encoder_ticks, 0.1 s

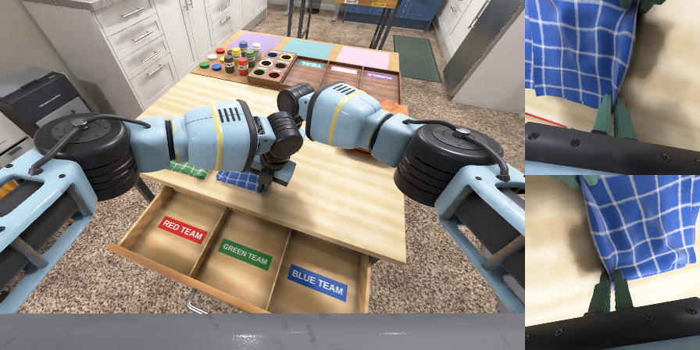R joints 107 6 -91 47 88 -71 -120, 654 -44 775, 6 18 -98, 34 92 19, 8. L joints 110 2 -101 72 78 -85 52, 537 -4 774, 7 17 -98, -35 -92 -19, 6. Torso joints 377. Base. Head 0 53. Camera 198 0 1271, 61 0 -80, 0 -100 0
3265,2117,1012,2578,3053,1244,684,8,3303,2070,903,2863,2932,1081,2635,6,377,0,0,2048,2048,2648

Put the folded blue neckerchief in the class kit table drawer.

3262,2111,1012,2565,3052,1246,679,8,3300,2070,899,2858,2931,1081,2632,5,376,0,0,2048,2048,2649
